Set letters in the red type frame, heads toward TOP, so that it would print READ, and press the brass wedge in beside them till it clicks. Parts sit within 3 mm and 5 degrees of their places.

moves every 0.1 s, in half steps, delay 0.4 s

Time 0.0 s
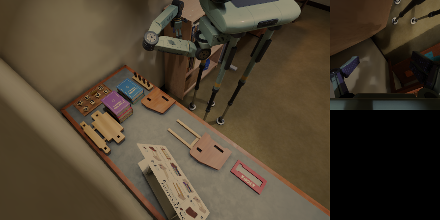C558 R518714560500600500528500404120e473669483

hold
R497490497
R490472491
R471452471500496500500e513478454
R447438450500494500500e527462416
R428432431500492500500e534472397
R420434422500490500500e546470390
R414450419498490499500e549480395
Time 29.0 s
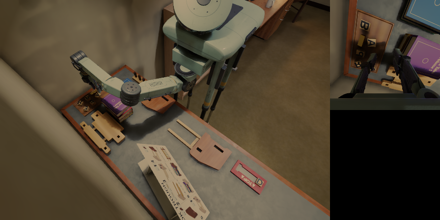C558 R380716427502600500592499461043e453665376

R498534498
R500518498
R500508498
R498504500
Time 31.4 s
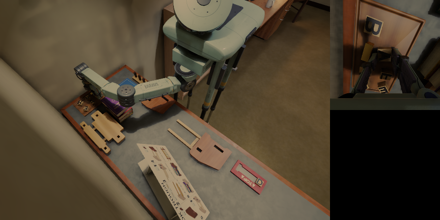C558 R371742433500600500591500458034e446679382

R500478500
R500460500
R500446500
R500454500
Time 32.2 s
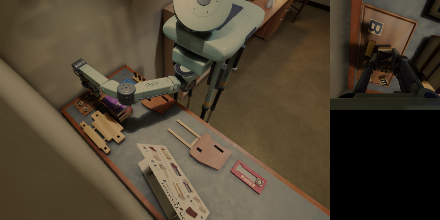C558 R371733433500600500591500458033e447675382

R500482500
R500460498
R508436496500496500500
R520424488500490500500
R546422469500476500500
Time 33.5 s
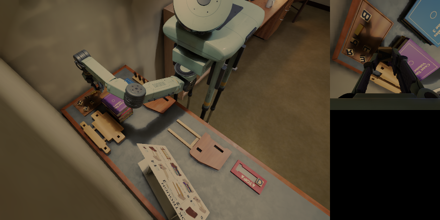C558 R392710419498600500600501494033e464659365

R617502424502438496500e621520444
R619502422502436498500e637508456
R617500424500436498500
R617500426500436498500
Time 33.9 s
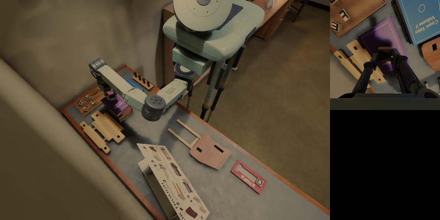C558 R416709403498600500592502539033e488658348

R619500424500436496500
R619500424502438498500
R619500426502438498500
R619502428500438498500
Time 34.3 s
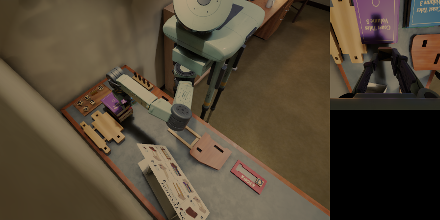C558 R441709387499600500565501576033e517660338

R619502430500438498500e649502564
R619500430500436498500e641502578
R621500428500436498500
R621500430500438498500
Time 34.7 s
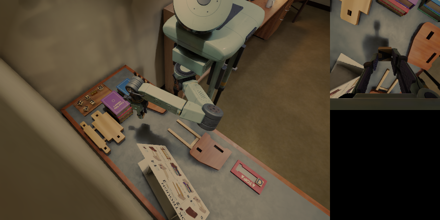C558 R466709371499600500525500597033e551661341

R623500430500436498500
R621500432500438498500
R623500432500436498500
R625502432500436498500e559496593
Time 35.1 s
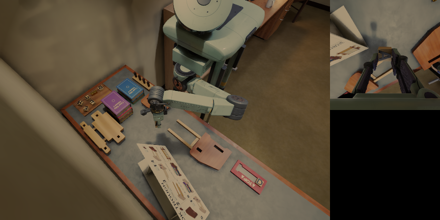C558 R491710357499600500480500598033e581664356

R625504434498436498500e543474595
R627508432498436498500e533478584
R627514432498436498500
R627524432498436500500
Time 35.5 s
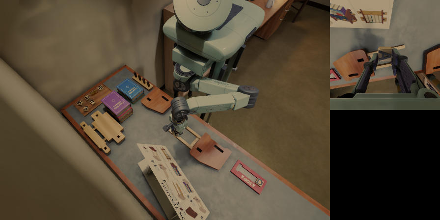C558 R517710343499600501439499579033e599668374

R627530434498436500500
R627534436500438498500
R627536436500438498500
R625536438498438498500
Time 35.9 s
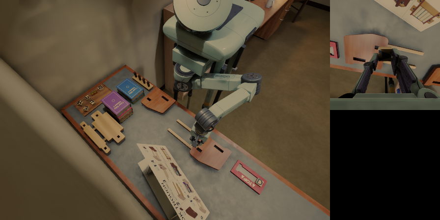C558 R543711329500600501410500544033e607665391

R629538436498436498500
R629538436498436498500
R625536438498438498500
R621534440498438496500
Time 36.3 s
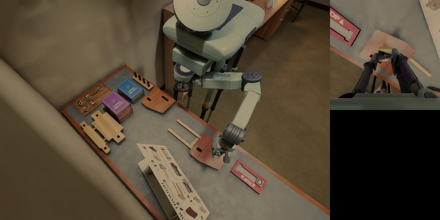C558 R569718316499600501400499500033e609668396

R615530443498442496500
R589524455498456498500
R566520467500468498500
R538520480500480498500
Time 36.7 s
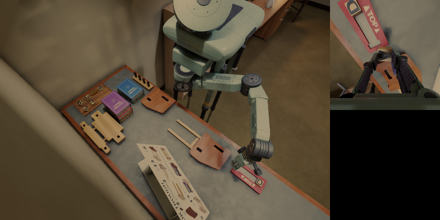C558 R595725304499600501410499456033e609672392

R516520490
R504520496498498498500
R500518498
R500514500
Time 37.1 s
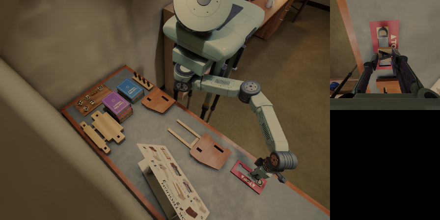C558 R615730294499600501431500428033e606675384

R500508500
R500504500
hold
hold
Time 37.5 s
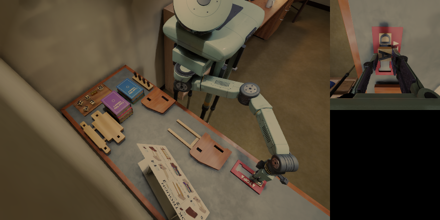C558 R617733293500600500433500425033e606677383

hold
R500508500
R500516498
R500520498
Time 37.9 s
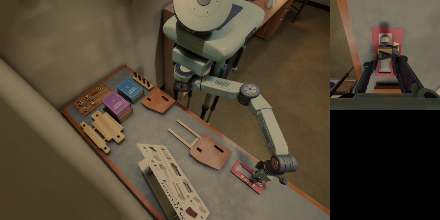C558 R617735293500600500433500425033e606677383

R498518500
R498516500
R500514500
R502514500
R502514500
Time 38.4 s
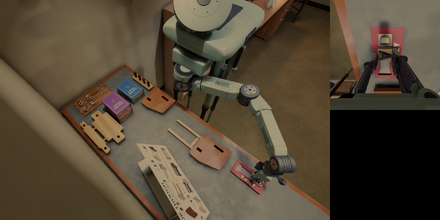C558 R617738293500600500433500425033e607679382

R502512498
R502506498
R502502498
hold
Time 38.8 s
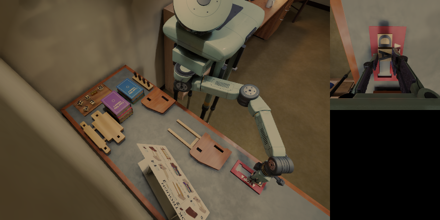C558 R617741293500600500433500425033e607680383

hold
hold
R500502500500500500515
R500502500500500500513
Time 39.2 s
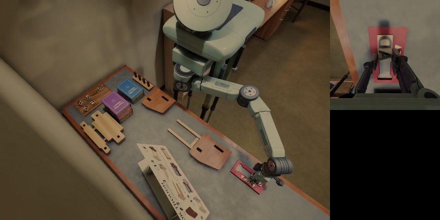C558 R618742292500600500433500425033e607681382

hold
hold
hold
hold
R500492500
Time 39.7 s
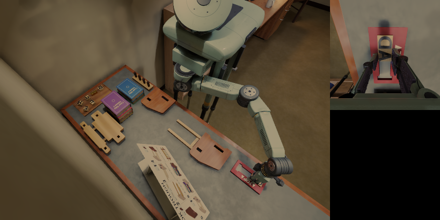C558 R618743292500600500433500425036e607681382

R500476500
R496458502500502500500
R488446506500504500500
R468450518500510500500
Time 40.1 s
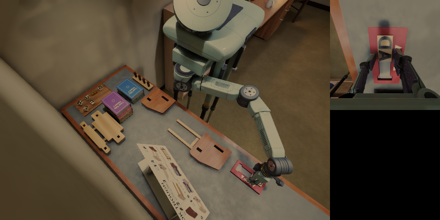C558 R618743292500600500433500425046e607681382

R438464535500518500500
R411478549502526500500
R393484557502530500500e517490550
R381484566502534502500e515490546
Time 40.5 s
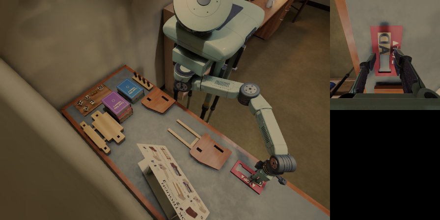C558 R616734293500600500432500427046e607677383

R379480568502534502500
R377476568502536502500
R377474566502536502500
R375472566502536502500
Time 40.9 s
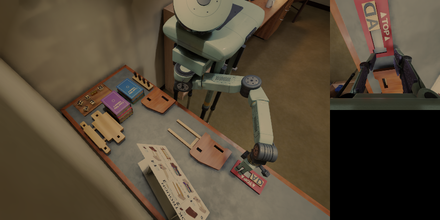C558 R597729304501600500419501441046e609673392

R377472564502534502500
R377474564502534502500
R375474564502536504500
R377474562502536504500
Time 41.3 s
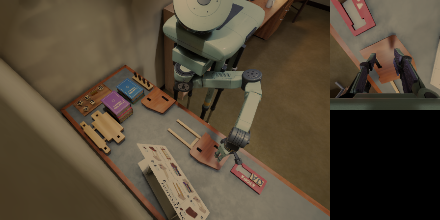C558 R571724318501600500407501464046e610669399

R375474562502534502500
R375476562502534502500
R373480562502536502500
R373488560502536502500e453502407
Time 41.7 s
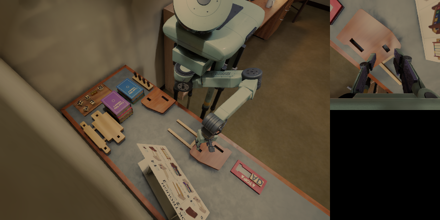C558 R545718331501600500401501488046e608664397

R375494558502534502500e441514393
R375498556502534502500e425498397
R371498558500536502500e405504387
R371498556500536502500e389504389
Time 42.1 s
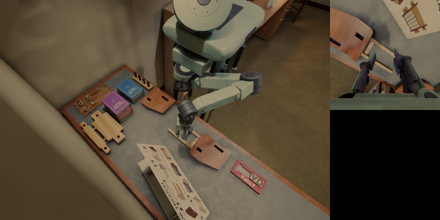C558 R519713344501600500401501514046e601658385

R373500554502534502500e375508398
R371500552502534502500e359512406
R369500552500536502500e351504424
R369500552500536502500e347500444
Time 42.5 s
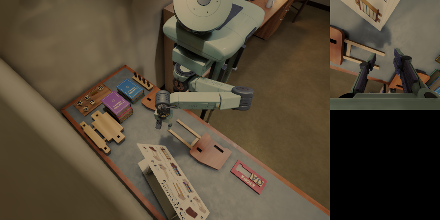C558 R493713356501600499408501539046e585658363

R369500552500536504500e341520454
R367500550502534504500e342522470
R369500548502534502500e348508490
R369500548500536502500e352500508
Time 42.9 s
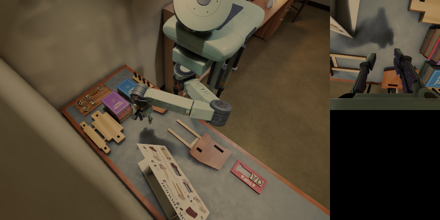C558 R467713367501600500420501560046e556659343

R367500548500536502500
R369500546500534502500
R365500546500534504500
R367500546500536504500
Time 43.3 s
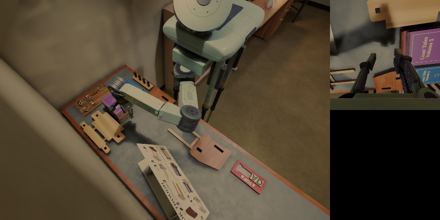C558 R439713377501600500438500579046e523661337

R367500546500536504500
R369502544500534502500
R369506544500534502500
R369518542500534504500
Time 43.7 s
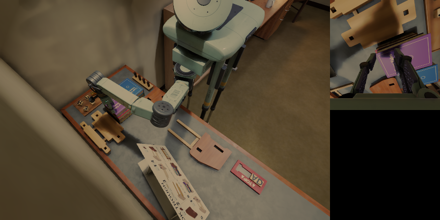C558 R412713387501600500460500592046e494661343

R369534542498534504500
R384548535498530504500
R404558531500526504500
R432562519500518504500
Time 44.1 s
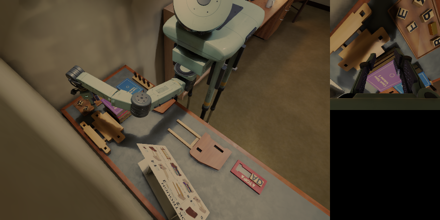C558 R384713396502600501484499599046e469665358

R460562511498510504500
R480552504
R492536498
R498518498
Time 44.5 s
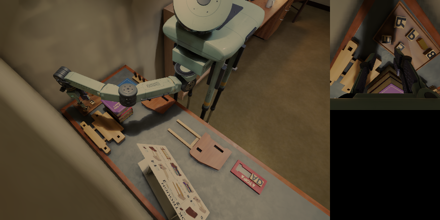C558 R363723404501600501504499600046e450672378

R500508498
R500504500500500500500
hold
R500500500
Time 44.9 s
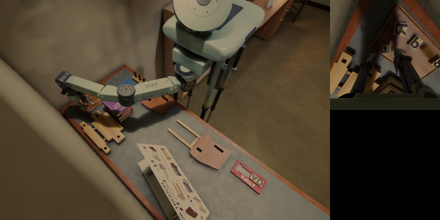C558 R359733405500600500507500600046e446678382

hold
hold
R502500498
R504500494 B500498499
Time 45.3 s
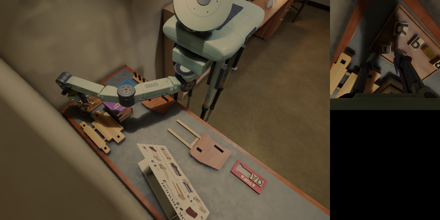C558 R359734405500600500507500600046e446678382

R510500490 B500495499
R514500486 B500492498
R518500482 B500490497
R522500476500498500500 B501488496
R524500474 B501487496
R525500471 B501486496
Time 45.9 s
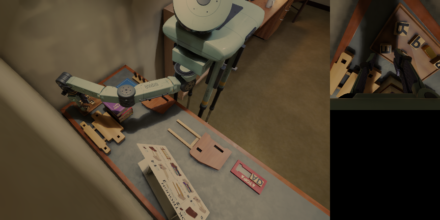C558 R359733404500600500507500600046e447678381

R529500467500498500500 B500485496
R529500467 B500484496
R529500467500498498500 B500484496
R527500471 B501485496
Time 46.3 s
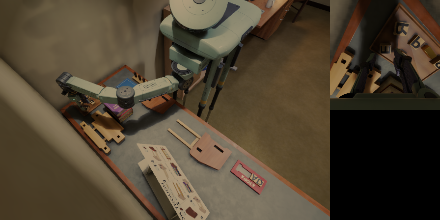C558 R359734404500600500508500600046e446678378

R527500473500498498500 B501486496
R523500473 B501487496
R519502479500498500500 B500489497
R517500483 B500491497
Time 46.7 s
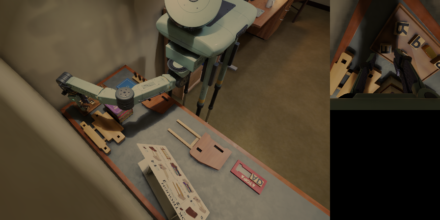C558 R359733404499600500508500600046e445677376

R513500485 B500493498
R506500492
R502500496
hold
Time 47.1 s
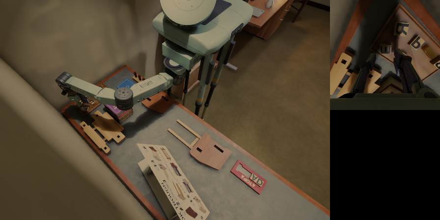C558 R359734404500600500507500600046e445676375

hold
hold
R498514502
R498528502500498500500
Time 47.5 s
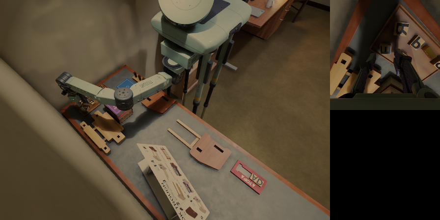C558 R359734404500600500508500600046e445676375

R498538502
R500538500
R500528500
R500516500
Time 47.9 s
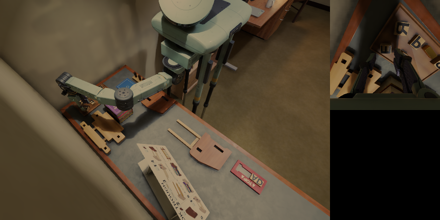C558 R359734404500600500508500600046e445676375

R500506500
R500502500
hold
R500500500502500500476
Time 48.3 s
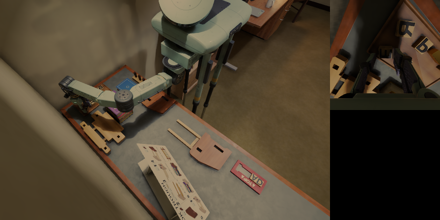C558 R359742404500600500507500600046e444680374

hold
R500500500500500500500
hold
hold
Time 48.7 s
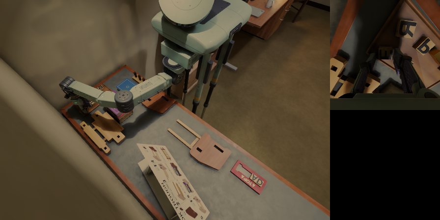C558 R359743404500600500507500600046e444680374

hold
R500498500
R500486500
R500470500
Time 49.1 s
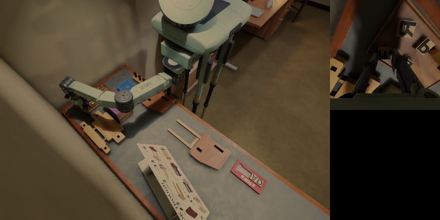C558 R359743404500600500507500600033e444680374

R500452500
R500446500
R500462500
hold
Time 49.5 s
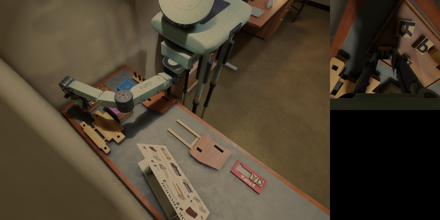C558 R359741404500600500507500600033e444680374

R500500500
hold
R500498500
R500484500
